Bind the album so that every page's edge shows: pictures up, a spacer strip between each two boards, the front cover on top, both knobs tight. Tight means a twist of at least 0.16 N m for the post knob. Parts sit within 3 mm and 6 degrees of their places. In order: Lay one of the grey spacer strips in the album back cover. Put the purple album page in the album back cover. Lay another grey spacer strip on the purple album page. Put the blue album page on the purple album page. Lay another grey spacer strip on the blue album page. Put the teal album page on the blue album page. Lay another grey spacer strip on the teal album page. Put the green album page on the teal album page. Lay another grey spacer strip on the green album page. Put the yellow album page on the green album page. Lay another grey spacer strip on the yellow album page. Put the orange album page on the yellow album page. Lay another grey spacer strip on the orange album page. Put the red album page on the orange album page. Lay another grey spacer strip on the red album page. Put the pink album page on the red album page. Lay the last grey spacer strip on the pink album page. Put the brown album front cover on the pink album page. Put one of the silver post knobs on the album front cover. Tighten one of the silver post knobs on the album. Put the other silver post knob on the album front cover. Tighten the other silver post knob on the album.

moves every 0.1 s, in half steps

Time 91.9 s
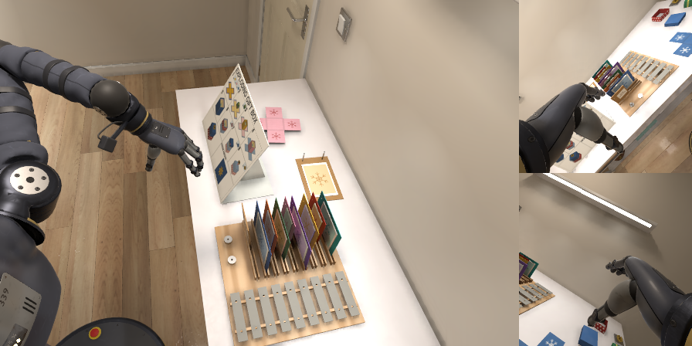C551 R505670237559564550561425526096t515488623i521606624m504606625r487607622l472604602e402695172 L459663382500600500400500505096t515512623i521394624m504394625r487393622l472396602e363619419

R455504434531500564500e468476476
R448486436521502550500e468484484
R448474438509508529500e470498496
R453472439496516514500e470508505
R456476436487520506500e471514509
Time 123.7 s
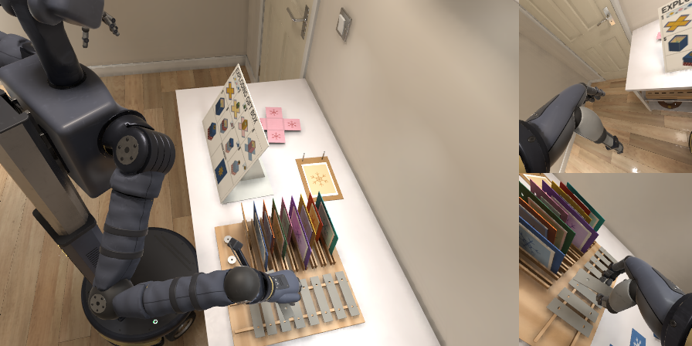C551 R529715327503600501593497538022t515528624i524564626m506565625r490542556l478542551e433696314 L377663523500600500433500426096t515512623i521394624m504394625r487393622l472396602e287619472

R579454529500482500500
R576460538500478500500
R573466549500476500500
R570472561499474498500
R566478568499472498500
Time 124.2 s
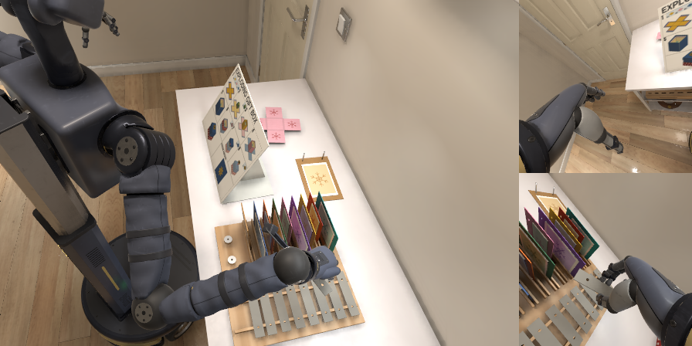C551 R550705338503600502583497556022t515528624i524564626m506565625r490542556l478542551e459689309 L377663523500600500433500426096t515512623i521394624m504394625r487393622l472396602e287619472

R559486572500470500500
R555490573502470499500
R553494574501470498500
R553496574499470498500
R551496579500470500500t500508498i499494498m500497499r500501499
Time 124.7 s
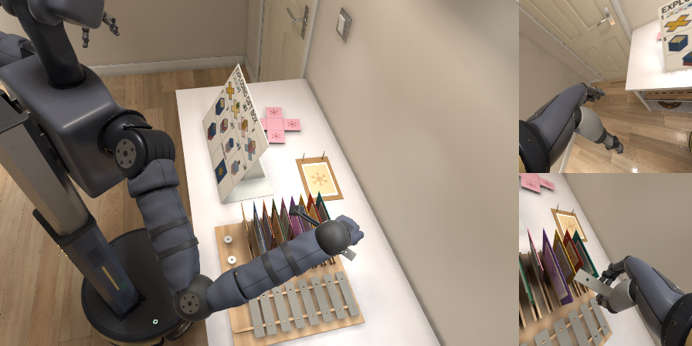C551 R565703358502600502564497577022t515528624i524564626m506565625r490542556l478542551e481682311 L377663523500600500433500426096t515512623i521394624m504394625r487393622l472396602e287619472

R548496584502470499500
R540498586502470499500e571452523
R532500588501470498500
R523504591501470498500
R517506591500472500500
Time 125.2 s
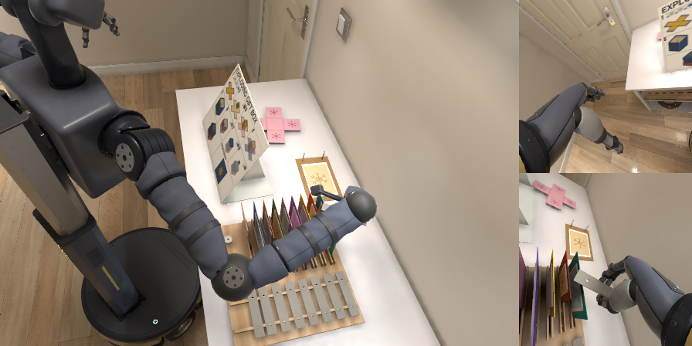C551 R575702381501600503540497592022t514528624i524564625m506565625r490543556l478542551e500668318 L377663523500600500433500426096t515512623i521394624m504394625r487393622l472396602e287619472

R508506569500480500500
R503504545502486499500
R500506534502490499500
R501504531502490499500e518458511
R499504532502490499500e519458513
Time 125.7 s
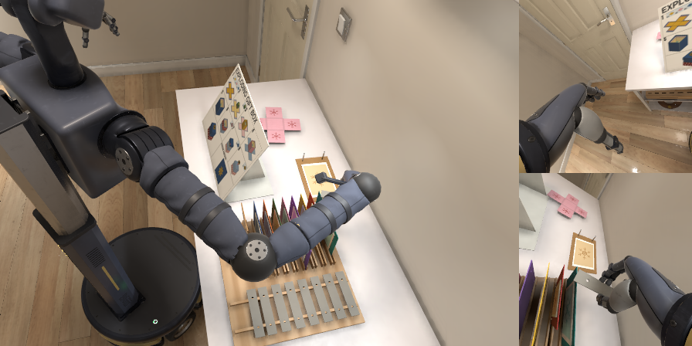C551 R576704394501600502526498596022t514528624i524564625m506565625r490543556l478542551e509656323 L377663523500600500433500426096t515512623i521394624m504394625r487393622l472396602e287619472

R501504531502492499500e517474516
R501506531500492500500
R501504533500490500500
R501504537500490500500
R499506538500490500500e513560538
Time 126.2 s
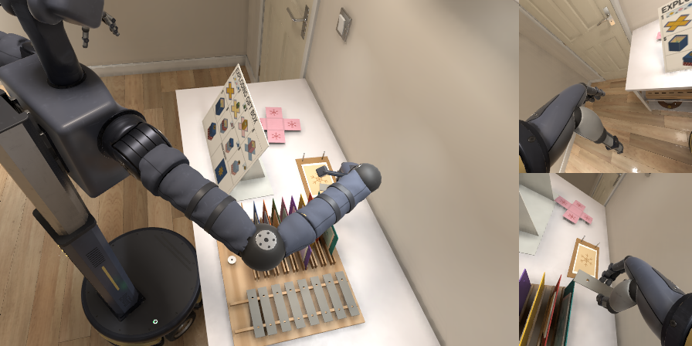C551 R576705403500600503518497598022t514528624i524564625m506565625r490543556l478542551e513659329 L377663523500600500433500426096t515512623i521394624m504394625r487393622l472396602e287619472

R499504540500490500500t502508498i499496499
R498506555500484500500
R497508576500478500500
R496514591500474500500
R497514588500476500500
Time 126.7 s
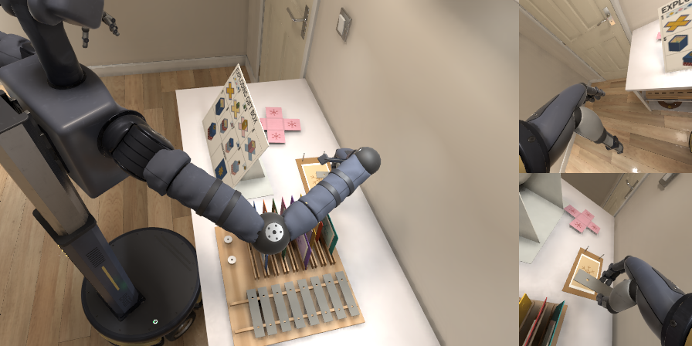C551 R576707420500600503501497600022t515528624i523564625m506565625r490543556l478542551e518672346 L377663523500600500433500426096t515512623i521394624m504394625r487393622l472396602e287619472

R497510574500480500500
R496506557500484500500
R497504540500488500500
R499502525500492500500
R499502511
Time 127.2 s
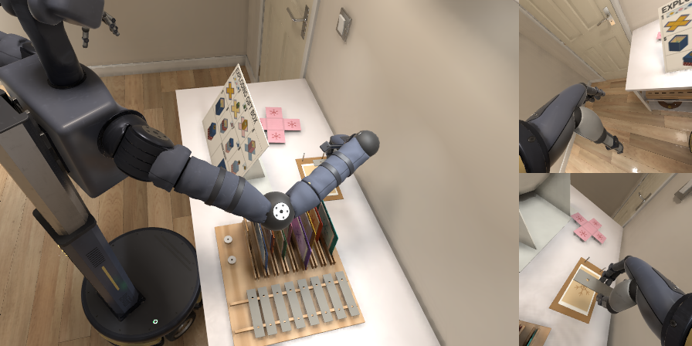C551 R575709434499600502487498599022t515528624i523564625m506565625r490543556l478542551e522675362 L377663523500600500433500426096t515512623i521394624m504394625r487393622l472396602e287619472

hold
R500500500
hold
hold
R499502504
R498506509
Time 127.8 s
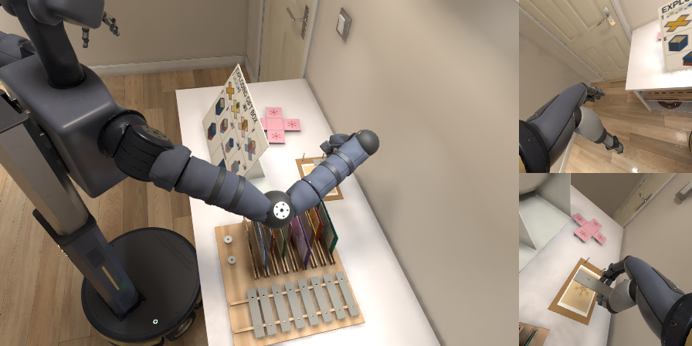C551 R575709435499600502487498599022t515528624i523564625m506565625r490543556l478542551e522675362 L377663523500600500433500426096t515512623i521394624m504394625r487393622l472396602e287619472

R495512518
R494518529502500499500
R492526544
R490534559502500499500
R488542570
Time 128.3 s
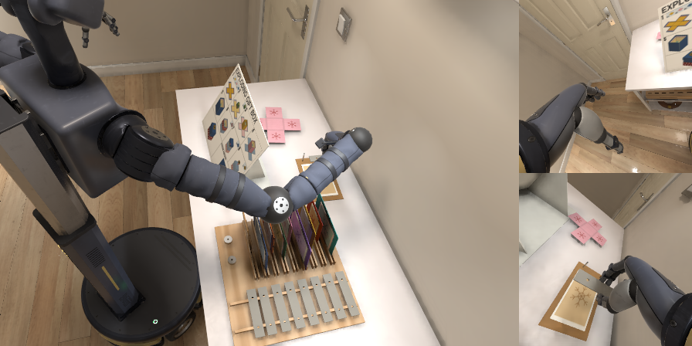C551 R573715445499600503487496599022t515528624i523564625m506565625r490543556l478542551e521678369 L377663523500600500433500426096t515512623i521394624m504394625r487393622l472396602e287619472

R487544575501500498500
R488542570503500497500
R487538560
R489534547
R492532538
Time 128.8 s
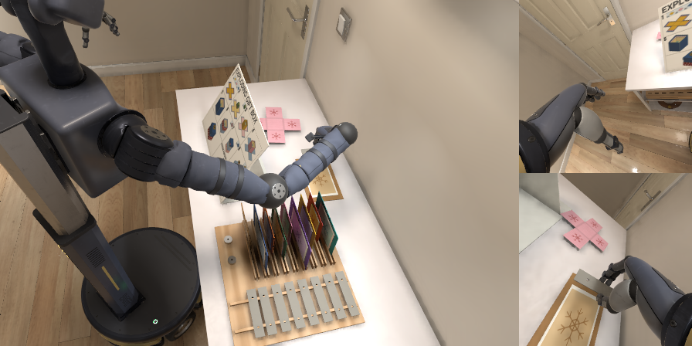C551 R570726462500600505487495599022t515528624i523564625m506565625r490543556l478542551e520682382 L377663523500600500433500426096t515512623i521394624m504394625r487393622l472396602e287619472

R496532528502500499500
R496532520
R498526513
R498520509
R499510504
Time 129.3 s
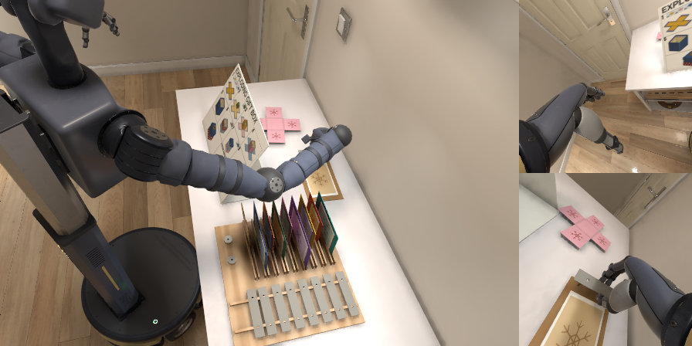C551 R569734467500600506487494599022t515528624i523564625m506565625r490543556l478542551e518684388 L377663523500600500433500426096t515512623i521394624m504394625r487393622l472396602e287619472

hold
hold
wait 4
R501500498
hold
hold
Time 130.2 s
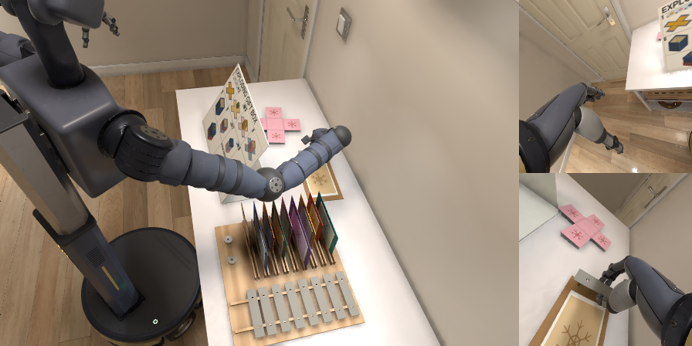C551 R569734467500600506487494599022t515528624i523564625m506565625r490543556l478542551e518684388 L377663523500600500433500426096t515512623i521394624m504394625r487393622l472396602e287619472

hold
R499500502
R497502503500502500500
R495504504
R497504503
hold
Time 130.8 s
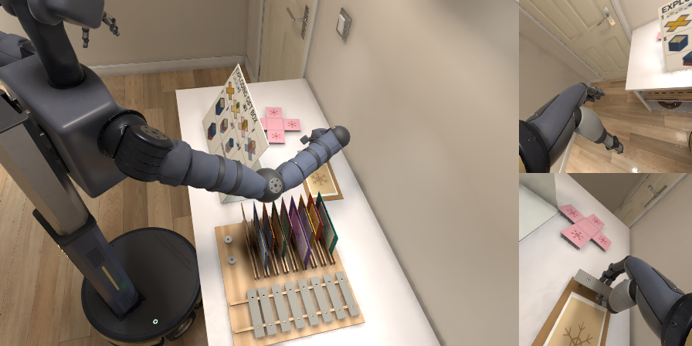C551 R569735468500600506488494599022t515528624i523564625m506565625r490543556l478542551e518685388 L377663523500600500433500426096t515512623i521394624m504394625r487393622l472396602e287619472

hold
hold
R500500500t500508499
R500502500
R500504500
R500504500
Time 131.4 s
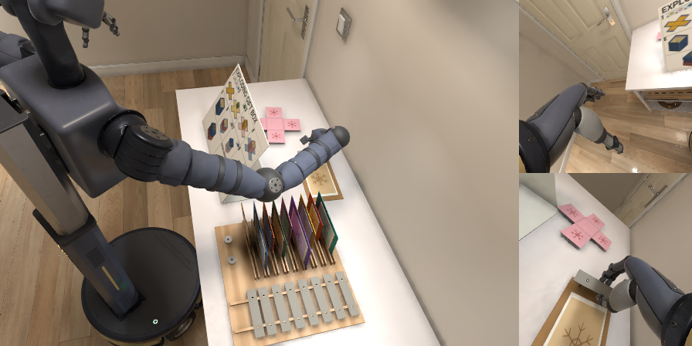C551 R569735468500600506488494599022t514528624i523564625m506565625r490543556l478542551e517685388 L377663523500600500433500426096t515512623i521394624m504394625r487393622l472396602e287619472

R500504500
R500504500
R500504500
R500504500
hold
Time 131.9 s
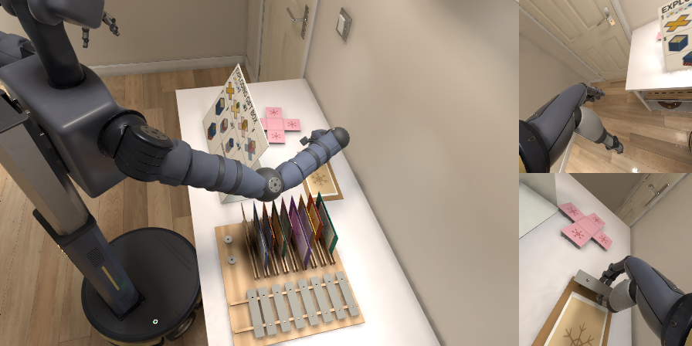C551 R569737468500600506488494599022t514528624i523564625m506565625r490543556l478542551e517685389 L377663523500600500433500426096t515512623i521394624m504394625r487393622l472396602e287619472

R500502500
hold
hold
hold
R500504500
R499508498
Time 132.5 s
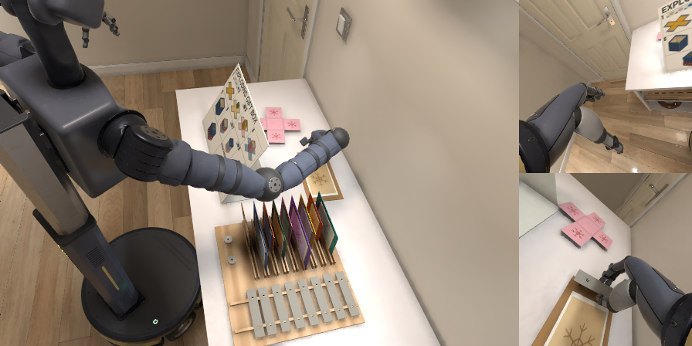C551 R569737468500600506488494599022t514528624i523564625m506565625r490543556l478542551e517685389 L377663523500600500433500426096t515512623i521394624m504394625r487393622l472396602e287619472

R499512498
R500514500
R500514500
R500514500
R500514500
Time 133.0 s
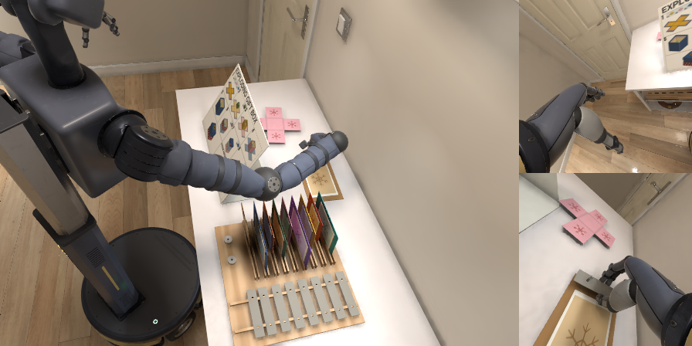C551 R569741468500600506488494599022t514528624i523564625m506565625r490543556l478542551e516686390 L377663523500600500433500426096t515512623i521394624m504394625r487393622l472396602e287619472

R500514500
R502512499
R500510500
Rt502508498
R500502500
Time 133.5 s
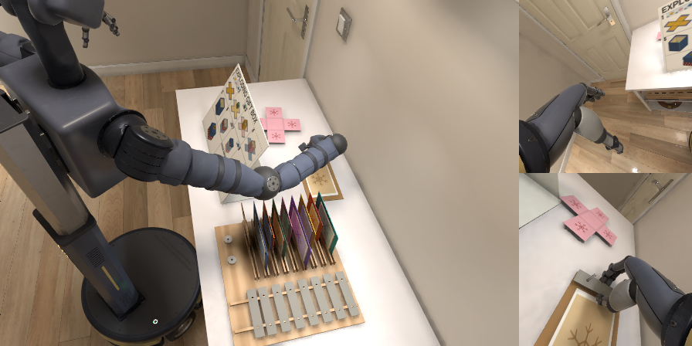C551 R569743468500600506488494599022t514528624i523564625m506565625r490543556l478542551e516687391 L377663523500600500433500426096t515512623i521394624m504394625r487393622l472396602e287619472

hold
hold
Rt501506498i500496499
Rt500502500i500499500m500499500
Rt500499500i500501500m500501500
Rt500498500i500502500m500502500
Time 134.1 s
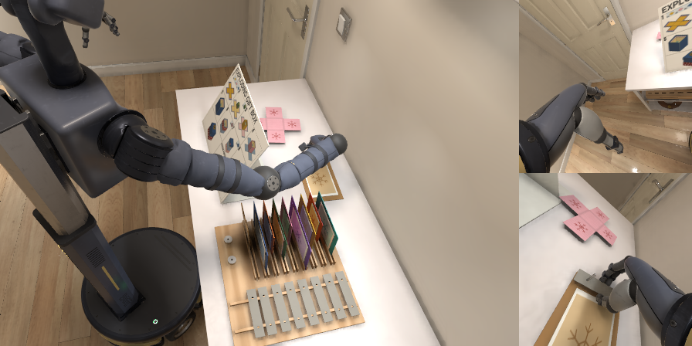C551 R569743468500600506488494599023t515527624i523565626m506566625r490543556l478542551e516687391 L377663523500600500433500426096t515512623i521394624m504394625r487393622l472396602e287619472

Rt500497500i500503500m500504500
Rt500496500i500504500m500504500
Rt500496500
Rt500496500
Rt500497500
